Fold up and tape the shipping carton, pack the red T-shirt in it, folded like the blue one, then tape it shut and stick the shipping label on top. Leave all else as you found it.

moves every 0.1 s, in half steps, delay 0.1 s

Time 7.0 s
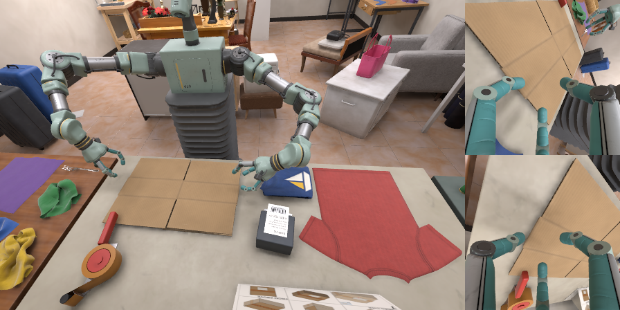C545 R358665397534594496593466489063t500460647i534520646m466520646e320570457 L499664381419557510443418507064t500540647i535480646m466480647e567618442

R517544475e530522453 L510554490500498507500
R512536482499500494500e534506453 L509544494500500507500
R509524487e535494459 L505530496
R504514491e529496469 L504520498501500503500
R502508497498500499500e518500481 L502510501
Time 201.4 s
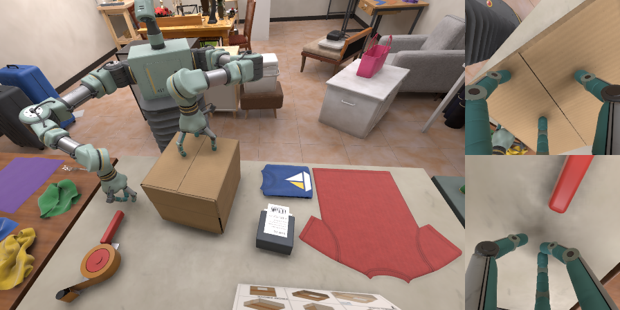C545 R373679375499600500403499523023t500460648i503502646m488507647e315598407 L458626395499600500596501470110t500563646i555469647m445469646e510576442

R504498512t500503499m505497500
hold
Rt500506499m506497499 Li502498500m502502501
Rt500505500m505497499
Rt500505500m505497499
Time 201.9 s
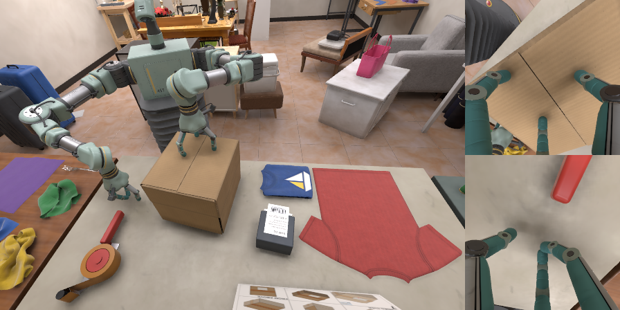C545 R374679377499600500403499525029t500447647i505502647m492505648e315598407 L458626395499600500596501470110t500563647i555469647m446469647e510576442

Rt500505500
Rt500505500
Rt500505500
Rt500505500
Rt500505500 Lm502502501
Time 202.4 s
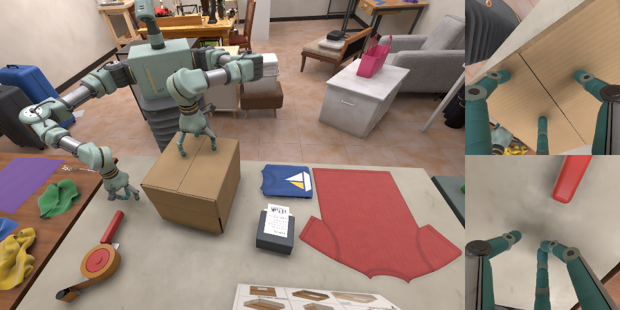C545 R374679377499600500403499525023t500455647i506501647m493504648e315598407 L458626395499600500595501470110t500563647i555468647m446469647e510576442

Rt500511500i519513500m481511499 Lt500499500
Rt500502500i528518499m476514498
Rt500490500i533520500m470517499 Lm501501500
Rt500486500i525515500m475515499
hold
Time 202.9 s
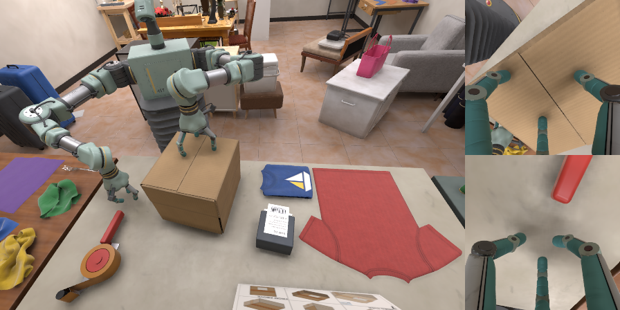C545 R374679377499600500403499525062t500456647i533519647m469518647e315598407 L458626395499600500595501470110t500563647i555468647m446469647e510576442

hold
Rt500499500
hold
Lt500500499
Lt500501500i503499500
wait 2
R501490503t500493500i507504500m493504500
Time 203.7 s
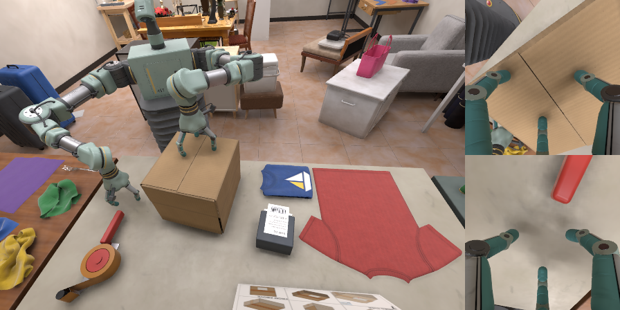C545 R374679377499600500403499525084t500450647i543525647m457525646e315598407 L458626395499600500596501470110t500563646i555468647m446469646e510576442

R501482503t500484500i514508500m486508500 Lm500500501
R501466503t500478500i520512499m480511500
R502452501t500477500i521512499m480511500
R502446501500496500500t500486500i516509499m484509499
R502446501500490500500t500493500
